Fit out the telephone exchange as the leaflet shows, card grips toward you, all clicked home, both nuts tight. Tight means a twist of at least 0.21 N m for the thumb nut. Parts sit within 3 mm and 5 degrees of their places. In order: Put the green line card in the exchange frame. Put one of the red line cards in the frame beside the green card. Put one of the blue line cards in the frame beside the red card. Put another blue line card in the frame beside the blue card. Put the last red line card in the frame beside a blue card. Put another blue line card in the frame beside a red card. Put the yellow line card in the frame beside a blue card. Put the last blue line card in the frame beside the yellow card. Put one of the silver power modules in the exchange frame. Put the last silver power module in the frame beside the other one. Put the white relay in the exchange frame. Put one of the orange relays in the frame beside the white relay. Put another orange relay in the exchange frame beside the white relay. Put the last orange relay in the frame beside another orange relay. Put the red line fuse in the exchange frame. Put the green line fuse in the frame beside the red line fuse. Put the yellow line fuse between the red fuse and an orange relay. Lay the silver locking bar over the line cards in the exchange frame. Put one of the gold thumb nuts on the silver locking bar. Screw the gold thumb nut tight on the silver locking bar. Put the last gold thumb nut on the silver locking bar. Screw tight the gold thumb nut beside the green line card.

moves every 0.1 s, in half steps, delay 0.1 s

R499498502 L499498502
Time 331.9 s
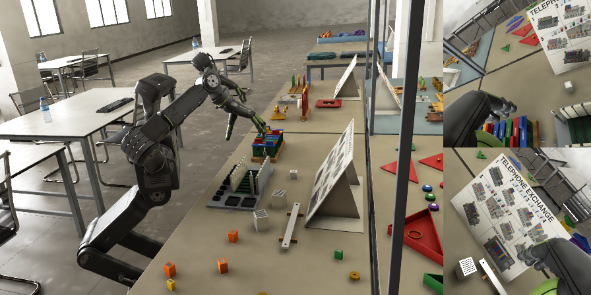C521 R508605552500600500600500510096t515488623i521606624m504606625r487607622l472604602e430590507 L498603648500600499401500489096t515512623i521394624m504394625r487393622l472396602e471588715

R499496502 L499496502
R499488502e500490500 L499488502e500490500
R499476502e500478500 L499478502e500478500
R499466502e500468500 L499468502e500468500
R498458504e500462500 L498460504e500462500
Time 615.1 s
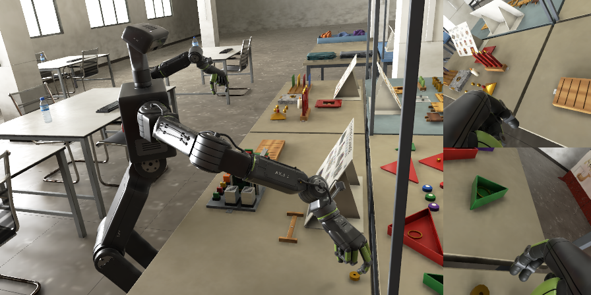C521 R570668457502600498567498425045t515517625i524577626m506577625r490540566l478540559e483587472 L485602717501600499415500447035t515488624i515419626m506457574r490459566l478461559e393580720

hold
hold
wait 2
R497496503
hold
hold
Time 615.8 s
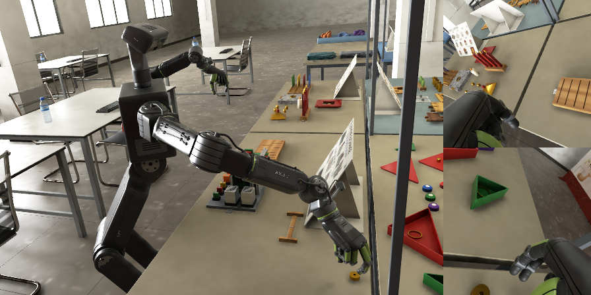C521 R570669458502600498567498426045t515517625i524577626m506577625r490540566l478540559e483587472 L485602717501600499415500447035t515488624i515419626m506457574r490459566l478461559e393580720

R498498499
hold
R503506503t500504499i500498500m500499500
R510518513t501510498i500496499m500496499r500501499l501500499
R516532518t500504500i500498500m500499500r500501500l500499500
R518544519t500508499i500496499m500496499r500501499l500500499
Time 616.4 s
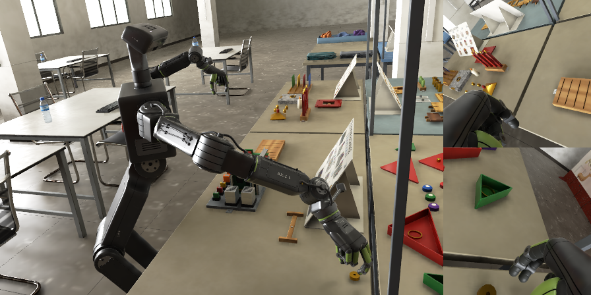C521 R572673460502600499567498425036t515523624i524574625m506575625r490540565l479539559e487589475 L485602717501600499415500447035t515488624i515419626m506457574r490459566l478461559e393580720

R513548516t500496501i500500501m500500501r500500501l500500501
R504542506i500501500
R498528499
hold
hold
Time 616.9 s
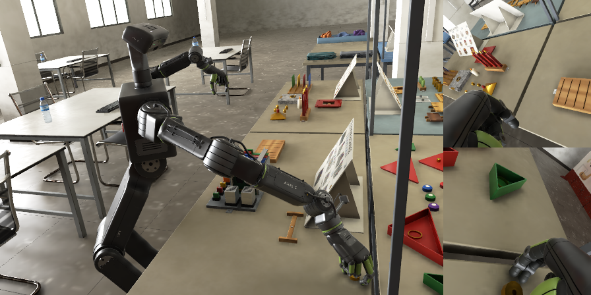C521 R574682462502600499567498425040t515520625i524574625m506575626r490540566l479539560e491594480 L485602717501600499415500447035t515488624i515419626m506457574r490459566l478461559e393580720

Rt500499500
hold
Rt500506500i500496501m500494500
Rt500505500i500496500
Rt500505500i500495500m500494500
Rt500505500i500494500m500494500
Rm500494500
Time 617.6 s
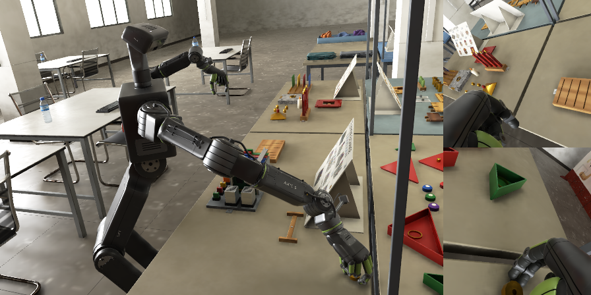C521 R574682462502600499567498425029t515524625i524569625m506568626r490540566l479539560e491594480 L485602717501600499415500447035t515488624i515419626m506457574r490459566l478461559e393580720

Rt500505500i500495500m500494500
Rt500501500i500494500m500499500
Ri500494500m500500499
Rt500505498i500498499m500496498
Rt501513497i499497498m500493498r500500498l500500498
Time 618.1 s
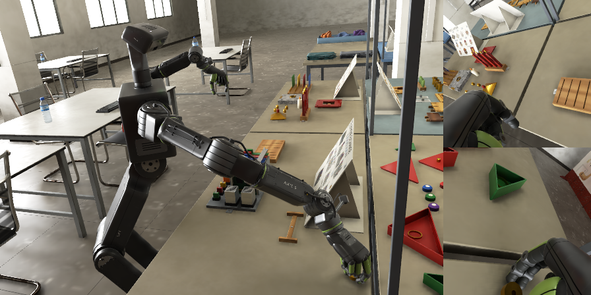C521 R574682462502600499567498425023t515526625i524563626m506565626r490540566l479539560e491594480 L485602717501600499415500447035t515488624i515419626m506457574r490459566l478461559e393580720

Rt501517496i499495498m500492498r500500497l501500497
Rt501515497r500500497
Rr500500497l501501497
Rr500500497
Rt501514496i498494498m499492497r500500497l500500498
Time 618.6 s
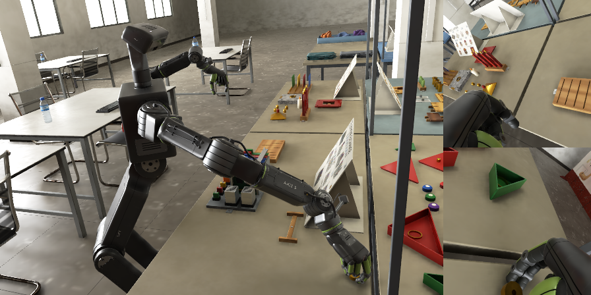C521 R574682462502600498567498425020t516528625i524563625m507564626r490540562l479540556e491594480 L485602717501600499415500447035t515488624i515419626m506457574r490459566l478461559e393580720

R500500500r500500497l500500498
hold
Rt501516496i499493498m500492497r500501497l500501498
Rt501517495m500491496l500501498
Rt501518495i499492498
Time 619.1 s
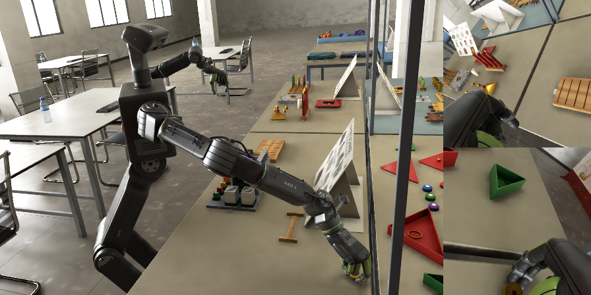C521 R574682462502600498567498425020t515528625i524563625m506563626r490541557l479541552e491594480 L485602717501600499415500447035t515488624i515419626m506457574r490459566l478461559e393580720

R498496499m500490496r499501499l500501499
R498480499
R495460502r500501499
R480444516e473462471
R462440529e464462463
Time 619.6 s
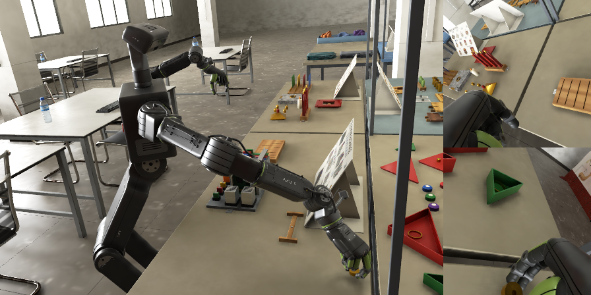C521 R573675463502600498567498425020t515528625i524563625m506563626r490542556l478542551e488590476 L486602717501600499415500447035t515488624i515419626m506457574r490459566l478461559e393580720

R450444535e454468461
R449450539
R457460534
R468472524
R484484513
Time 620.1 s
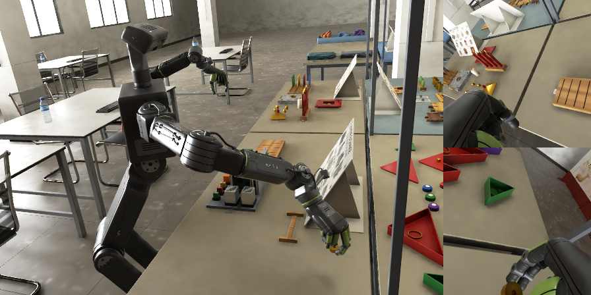C521 R561664472502600498567497425020t515528625i524563625m506563626r490542556l478542551e477584468 L485602717501600499415500447035t515488624i515419626m506457574r490459566l478461559e393580720

hold
R497498501
hold
hold
B499506500
B497516500
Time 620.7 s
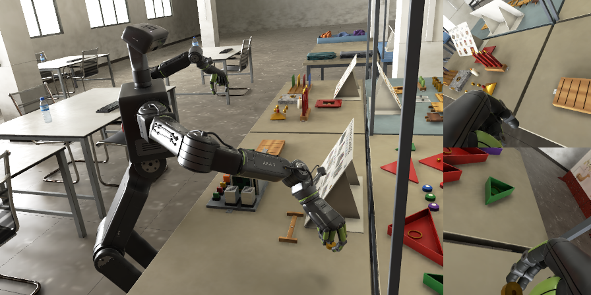C521 R560664473502600499567498425020t515528625i524563625m506563626r490542556l478542551e476584469 L485602717501600499415500447035t515488624i515419626m506457574r490459566l478461559e393580721

B495527500
B492538500
B490547500
B489553500
B489557500
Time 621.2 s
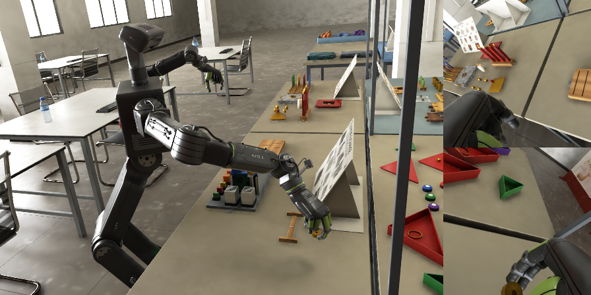C521 R550663497502600498567497425020t515528625i524563625m506563626r490542556l478542551e467584489 L475602742501600498415500447035t515488624i515419626m506457574r490459566l478461559e384580741

B489559500
B489559500
B489556499
B489551499
B491545500
